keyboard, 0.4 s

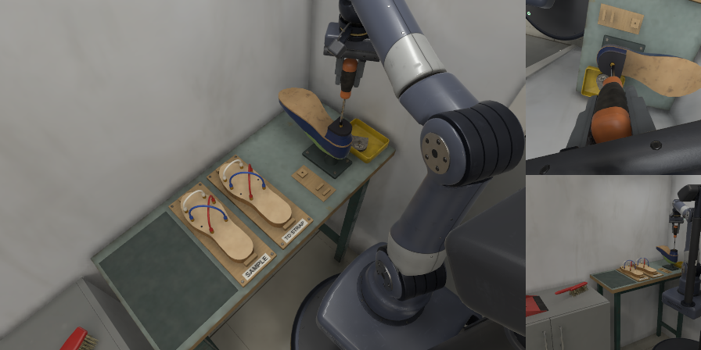R 150 557 617, 0 100 0, -96 0 28, 29. Base. Camera 884, -6 83 55, 100 7 0

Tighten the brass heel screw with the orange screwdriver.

> d1 f13 s2 x29
